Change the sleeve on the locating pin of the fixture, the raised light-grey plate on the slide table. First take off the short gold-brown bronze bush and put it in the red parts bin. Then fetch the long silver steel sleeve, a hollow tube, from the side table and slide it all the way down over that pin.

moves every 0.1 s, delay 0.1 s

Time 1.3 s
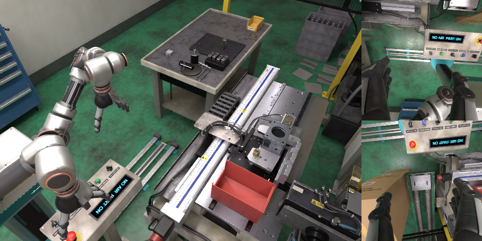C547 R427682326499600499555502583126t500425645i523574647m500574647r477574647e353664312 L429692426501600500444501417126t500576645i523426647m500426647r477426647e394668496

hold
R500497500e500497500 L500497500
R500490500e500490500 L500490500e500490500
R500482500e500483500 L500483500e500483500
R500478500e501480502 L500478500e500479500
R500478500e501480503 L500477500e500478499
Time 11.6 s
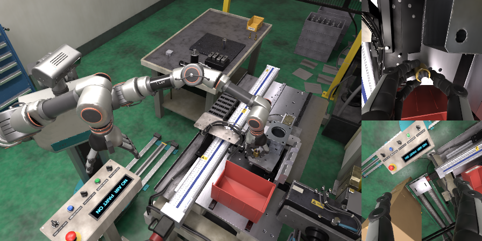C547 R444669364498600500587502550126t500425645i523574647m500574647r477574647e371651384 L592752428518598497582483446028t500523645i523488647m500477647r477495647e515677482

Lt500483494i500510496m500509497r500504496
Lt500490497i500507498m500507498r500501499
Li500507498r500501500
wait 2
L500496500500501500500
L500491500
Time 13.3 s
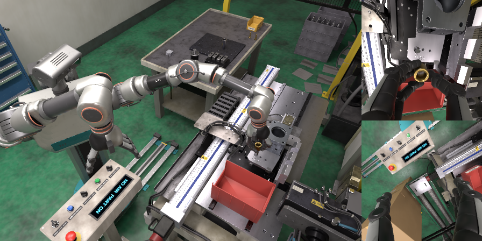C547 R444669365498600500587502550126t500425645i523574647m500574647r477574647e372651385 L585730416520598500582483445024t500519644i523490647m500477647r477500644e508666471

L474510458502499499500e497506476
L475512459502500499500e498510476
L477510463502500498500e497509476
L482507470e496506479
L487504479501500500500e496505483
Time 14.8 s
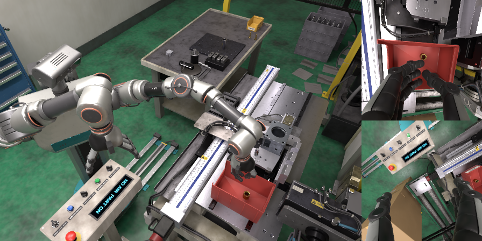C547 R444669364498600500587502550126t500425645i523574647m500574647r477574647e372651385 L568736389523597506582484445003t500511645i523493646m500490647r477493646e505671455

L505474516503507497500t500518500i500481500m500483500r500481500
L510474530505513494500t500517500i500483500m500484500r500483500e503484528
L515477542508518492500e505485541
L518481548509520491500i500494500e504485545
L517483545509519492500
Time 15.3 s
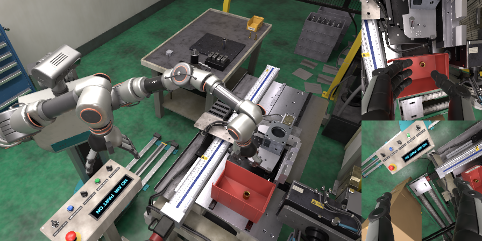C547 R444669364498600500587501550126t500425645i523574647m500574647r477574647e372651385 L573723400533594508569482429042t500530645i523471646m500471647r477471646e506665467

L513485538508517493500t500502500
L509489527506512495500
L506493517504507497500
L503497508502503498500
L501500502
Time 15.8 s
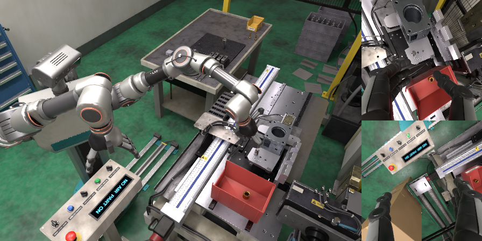C547 R444669365498600500587501550126t500425645i523574647m500574647r477574647e372651385 L580715418546589508544485412047t500533645i523469646m500468647r477468646e506660485

hold
L500500500
hold
B498503504
B495509512
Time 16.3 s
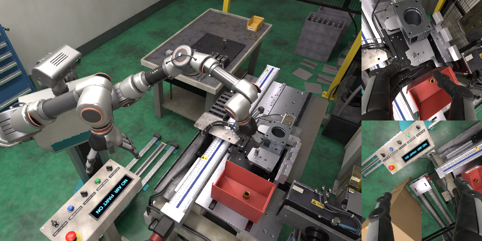C547 R444669365498600500587501550126t500425645i523574647m500574647r477574647e372651385 L580715419546588508544485411047t500533645i523469646m500468647r477468646e506660486

B492516521
B489523529
B487529537
B484535544
B483542550
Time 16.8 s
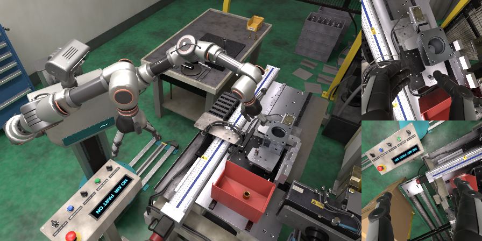C547 R466670388498600500580501560126t500425645i523574647m500574647r477574647e391651400 L594715459545588514555485418047t500533645i523469646m500468647r477468646e512660517

B483548556
B483554561
B485559566
B486563569
B489566571
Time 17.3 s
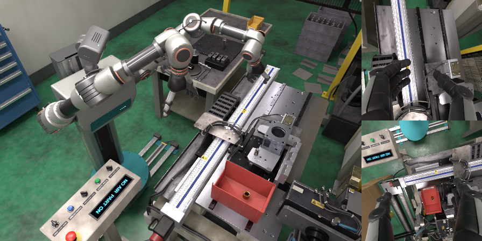C547 R505670441498600499563502578126t500425645i523574647m500574647r477574647e430651434 L612715541540588524573485433047t500533645i523469646m500468647r477468646e518660577

B493568572
B497568572
B501568572
B504566570
B507562567
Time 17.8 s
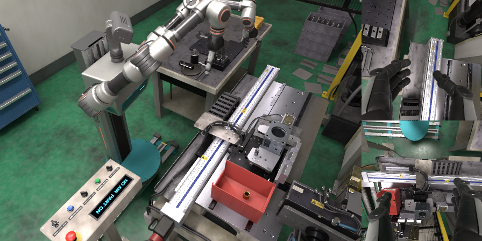C547 R539670501498600499541502591126t500425645i523574647m500574647r477574647e464651470 L617715624533588534587485454047t500533645i523469646m500468647r477468646e518660629

B510557564
B512552559
B513546553
B514540547
B513533541
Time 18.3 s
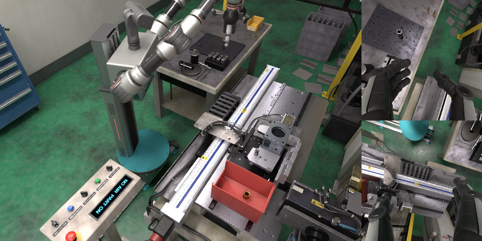C547 R561669557499600498519502598126t500425645i523574647m500574647r477574647e496651512 L610716695524588540596485475048t500533645i523469646m500468647r477468646e511660680

B510526533
B508519525
B507513517
B504506508
hold
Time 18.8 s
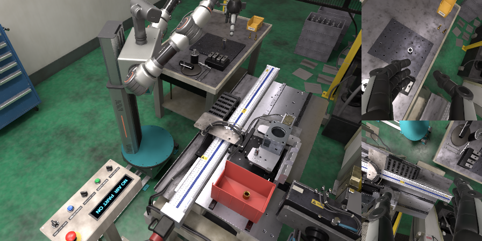C547 R569669582499600498509502600126t500425645i523574647m500574647r477574647e510651533 L602715724520588542598485485048t500533645i523469646m500468647r477468646e505660701

hold
hold
hold
hold
hold
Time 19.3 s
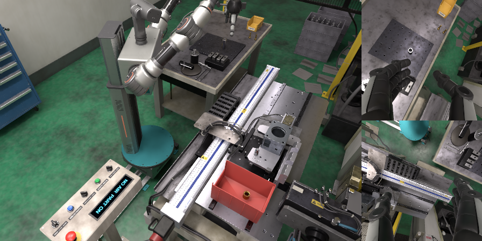C547 R568669581499600499509502600126t500425645i523574647m500574647r477574647e510651533 L602715723520588543598485485048t500533645i523469646m500468647r477468646e505660701

hold
hold
hold
hold
Lt500503501i500495501m500497501r500495501
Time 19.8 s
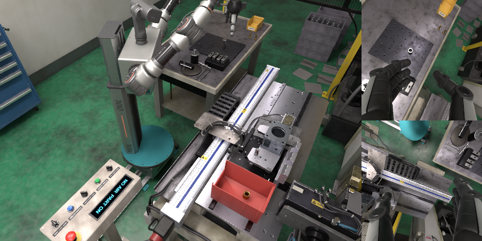C547 R569669581499600499509502600126t500425645i523574647m500574647r477574647e511651533 L602715723520588543598485485048t500533645i523469646m500468647r477468646e505660701

Lt500514504i500477503m500486503r500477503
Lt500526504i500454498m500471503r500455498
Lt500535500i500442486m500464499r500442486
Lt500532497i500452481m500471497r500452481
Lr500477488
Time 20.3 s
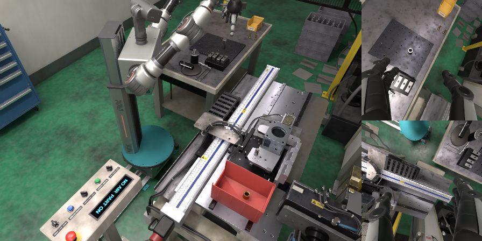C547 R569669581499600499509502600126t500425645i523574647m500574647r477574647e511651533 L602715723520588543598485485105t500560649i523418643m500437649r477418643e505660701

Li500487490m500493498r500489492
Lt500504498r500494495
Lt500501499m500500499
L499505503501501500500t500494499m500506500
L497514509502504500500t500489500m500511500
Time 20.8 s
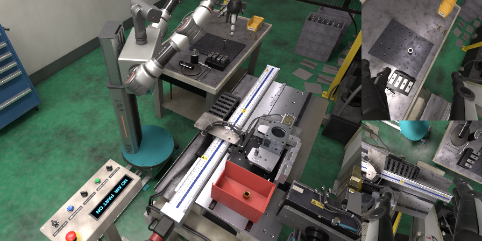C547 R569669581499600499509502600126t500425645i523574647m500574647r477574647e511651533 L602716724520588543598485484126t500574645i523398629m500428647r477398630e505660702

L493525519504507501500t500489500m500512500
L490536528506510501500t500490499m500511499
L488544532507513501500t500492499m500511499
L488546533508513501500t500494500m500511500
L488546533508513501500t500494500m500513500
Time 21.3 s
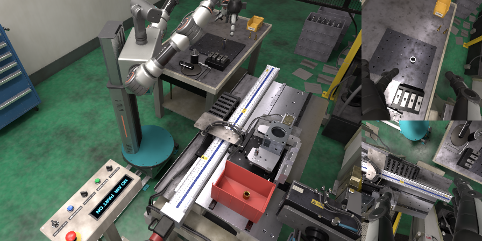C547 R569669581499600499509502600126t500425645i523574647m500574647r477574647e511651533 L598736739528583548593490464095t500559645i523398629m500447646r477398629e498668712

L488546533508513502500t500494500m500513501
L489545532509514502500t500492499m500512500
L489544531509515501500t500491500m500512500e486526518
L492542527507512501500t500491500m500505500e491526515
R500500500 L498539523503505500500t500491500m500505500
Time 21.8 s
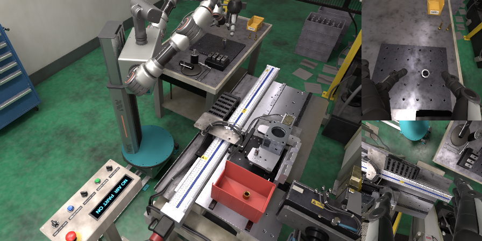C547 R569669581499600499509501600126t500425645i523574647m500574647r477574647e510651534 L593759754537577552581500442070t500551645i523398629m500463647r477398629e492679721

L502531517t500491500m500503500
L503520510t500491500m500503500
L502510505t500490500
L501503502t500498499i500500501m500506499
Lt500493499i500503503m500514497r500504503
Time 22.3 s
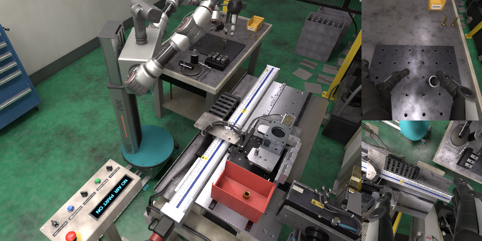C547 R569669581499600498509502600126t500425645i523574647m500574647r477574647e511651533 L594771760539576552580500440053t500538645i523397629m500467647r477398629e495687722

L501500500t500496500i500500501m500499500r500499500
Lt500493499i500501501m500504499r500500501
Lt500499500i500499499m500493501r500497498
Li500499499
Lm500495501
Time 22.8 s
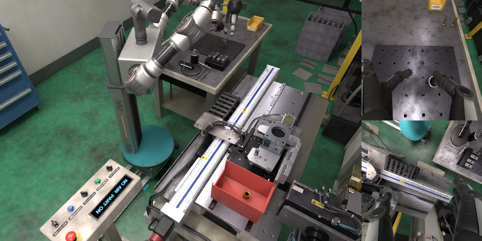C547 R569669581499600499509502600126t500425645i523574647m500574647r477574647e511651533 L594771760539576552580500440047t500534644i523400631m500470646r477397629e495687722

L500501498i500497497
L502505490
L504509482
L506513476
L507515476i500497497
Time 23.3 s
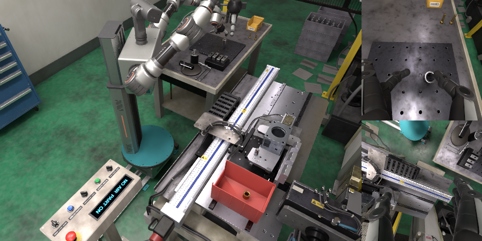C547 R569669581499600498509502600126t500425645i523574647m500574647r477574647e511651533 L595774755539576552580500440049t500535645i523400631m500468646r477397629e497686721

L507517484
L505517495
L504516503
L504515506
L504514505
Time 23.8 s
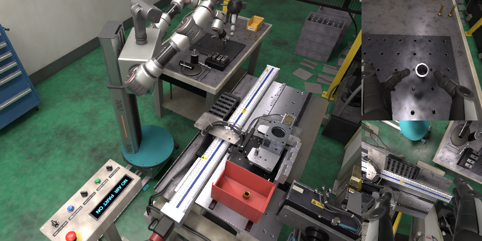C547 R569669581499600498509502600126t500425645i523574647m500574647r477574647e511651533 L598783750538576552580501440049t500535645i523400631m500468646r477397629e506687717

L504511503
L502506502
hold
hold
hold
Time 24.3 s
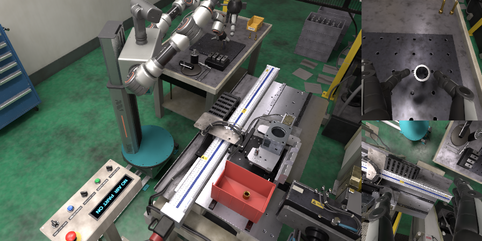C547 R569669581499600498509502600126t500425645i523574647m500574647r477574647e511651533 L599787751539576552580500440049t500535645i523400631m500468646r477397629e509690716

Lt500497500i500498498m500503500
Lt500496500m500505500
Lt500496500
Lt500496500m500505500
Lt500496500m500505500
Lt500496500m500505500
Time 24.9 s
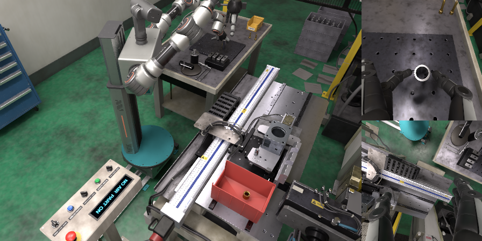C547 R569669581499600499509502600126t500425645i523574647m500574647r477574647e511651533 L599787751539576552580500440041t500531645i523400632m500472646r477397629e508690716

Lt500496500m500505500
Lt500496500m500505500
Lt500496500m500505500
Lt500496500m500499500
Lt500499500m500499500
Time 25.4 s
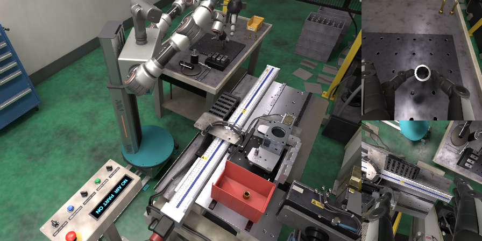C547 R569669581499600499509502600126t500425645i523574647m500574647r477574647e511651533 L599787751539576552580500440030t500526645i523400632m500478647r477397629e508690716

Lt500495499i500498498m500510497r500501501
Lt500490497i500501501m500521493r500504504
Lt500485495i500504504m500526489r500508506
Li500506505m500524490r500507506
Lt500484494i500507505r500506505
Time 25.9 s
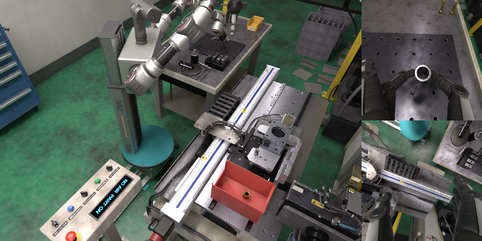C547 R569669581499600498509502600126t500425645i523574647m500574647r477574647e511651533 L599787752539576552580500440026t500524645i523404635m500481646r477403634e508690716

Li500506505r500507505
Lt500484495
Li500504502
Li500502501r500505503
Lm500524490r500506503
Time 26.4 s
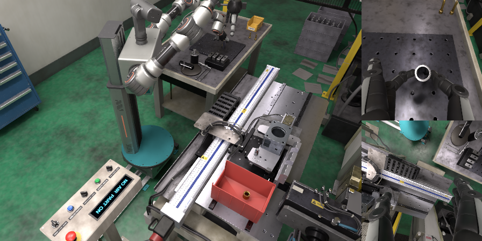C547 R569669581499600499509502600126t500425645i523574647m500574647r477574647e511651533 L599787752539576552580500440025t500524644i523412641m500481646r477411639e509690716

hold
Lr500505503
Lr500505503
hold
Lr500502501
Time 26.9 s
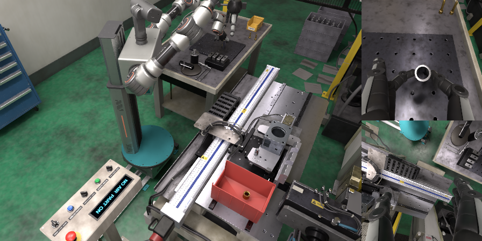C547 R569669581499600499509502600126t500425645i523574647m500574647r477574647e511651533 L599787751539576552580500440025t500524644i523416643m500481646r477418643e509690716

hold
L500499500
L500495500
L500488500
L500475499
L500462497
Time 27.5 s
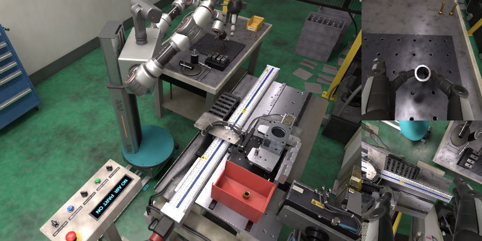C547 R569670581499600498509502600126t500425645i523574647m500574647r477574647e511651533 L600785752539576552580501440025t500524644i523416643m500481646r477420645e507689716

L501454494
L502451490
L504451483
L506453476
L508456469501502500500e497479491
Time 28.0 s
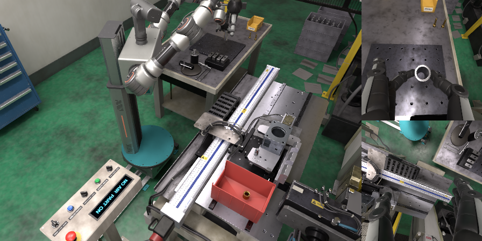C547 R569669581499600499509502600126t500425645i523574647m500574647r477574647e511651533 L600761747539576552580500440025t500524644i523416643m500481646r477420645e500679717

L509460464500503500500
L510465460500503500500
L511469457500502500500
L512471455500502500500
L512472455500503501500
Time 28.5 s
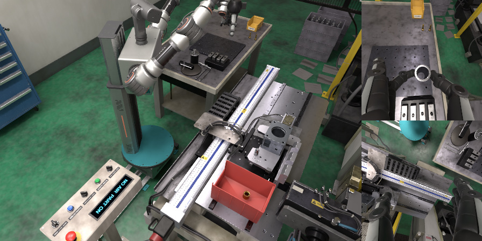C547 R569669581499600498509502600126t500425645i523574647m500574647r477574647e510651534 L605740726542576551577500436025t500524644i523416643m500481646r477420645e501667710

L512473456
L512473457500502500500
L511473456500503500500e511492485
L511473455499503500500e512501492
L511474457499502500500e513502490
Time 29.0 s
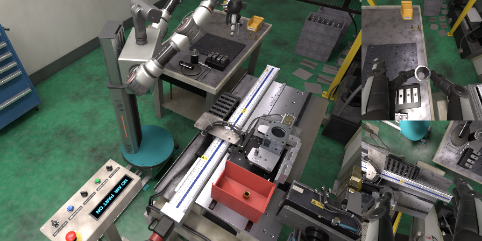C547 R569669581499600498509502600126t500425645i523574647m500574647r477574647e511651534 L612725701543576549574501433025t500524644i523416643m500481646r477420645e507658698

L511474457500502500500e515502487
L510474458500502500500e516503487
L509477462500502500500e515503487
L507483473500502499500e511503490
L504489483e507501493
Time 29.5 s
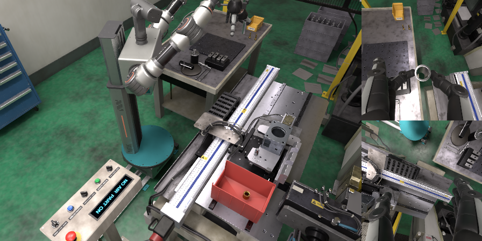C547 R569669581499600498509502600126t500425645i523574647m500574647r477574647e511651534 L618710676545576547571501430025t500524644i523416643m500481646r477420645e517660690

L501495493
hold
hold
L500499500
hold
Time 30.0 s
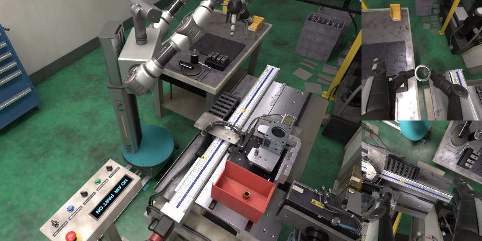C547 R569669581499600498509502600126t500425645i523574647m500574647r477574647e511651533 L619708673546576546571500429025t500524644i523416643m500481646r477420645e517660689

B499500499
L499499500 B498497494
B497492485
B493488474
B490483464
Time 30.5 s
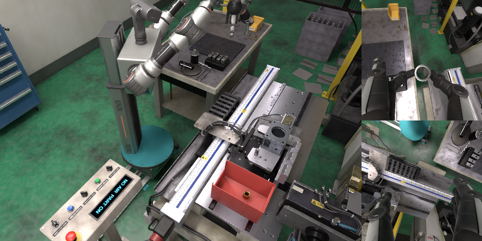C547 R568670578499600498511502599126t500425645i523574647m500574647r477574647e509651530 L620708669547576545569500428025t500523644i523416643m500481646r477420645e519660686

B490477455
R498499498 B489472447
B487468439
B487463433
B489460429
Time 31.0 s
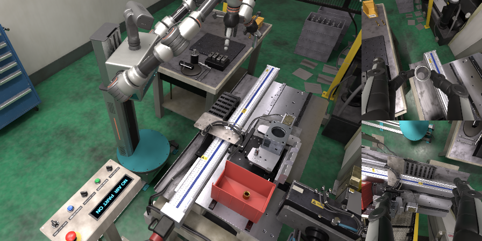C547 R558670540499600499529502596126t500425645i523574647m500574647r477574647e490651505 L626708620554576536555500416025t500523644i523416643m500481646r477420645e529660656

B490457426
B492455423
B495454422
B498455423
B501456426
